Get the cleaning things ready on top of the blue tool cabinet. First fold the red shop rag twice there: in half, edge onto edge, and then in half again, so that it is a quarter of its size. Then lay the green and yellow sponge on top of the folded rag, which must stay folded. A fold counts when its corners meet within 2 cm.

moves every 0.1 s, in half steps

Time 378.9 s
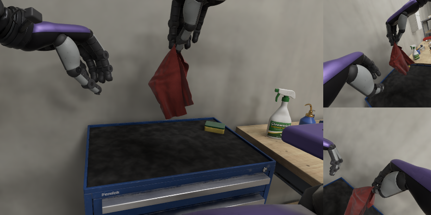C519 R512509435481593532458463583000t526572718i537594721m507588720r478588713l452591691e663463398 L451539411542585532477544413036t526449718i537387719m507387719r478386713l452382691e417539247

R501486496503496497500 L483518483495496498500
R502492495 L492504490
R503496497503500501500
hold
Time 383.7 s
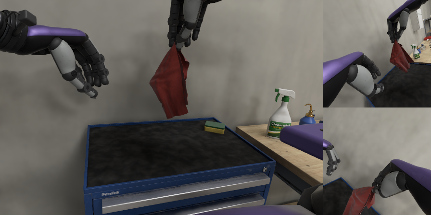C519 R512507435482593533456462581000t526572718i537594721m507588720r478588713l452591691e663462398 L448542409543585531479543412036t526449718i537387719m507387719r478386713l452382691e417539244

hold
hold
hold
hold
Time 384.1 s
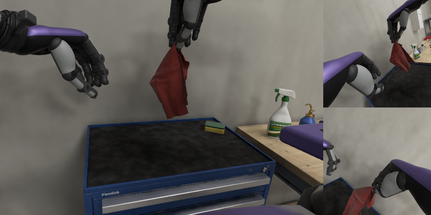C519 R512507435482593533456462581000t526572718i537594721m507588720r478588713l452591691e663462398 L448542409543585531479543412036t526449718i537387719m507387719r478386713l452382691e417539244

hold
hold
hold
hold
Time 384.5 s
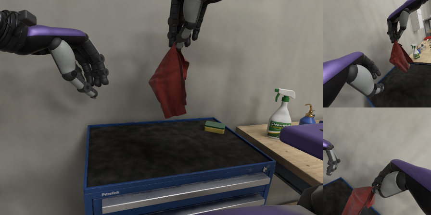C519 R512507435482593533456462581000t526572718i537594721m507588720r478588713l452591691e663462398 L448542409543585531479543412036t526449718i537387719m507387719r478386713l452382691e417539244

hold
hold
hold
hold
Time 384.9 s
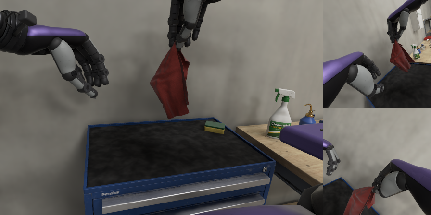C519 R512507435482593533456462581000t526572718i537594721m507588720r478588713l452591691e663462398 L448542409543585531479543412036t526449718i537387719m507387719r478386713l452382691e417539244

hold
hold
hold
hold
